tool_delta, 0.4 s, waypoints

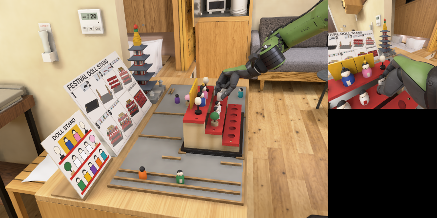R 180 447 994, -54 81 -23, -48 -7 87, 9, tips 14 30 124, 15 65 126, 7 44 68, -10 41 61. Base. Camera 592, -3 45 89, 100 7 0

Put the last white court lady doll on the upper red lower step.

R497495517503496502491t502505499i501495499m500500501r500499500 B500500500
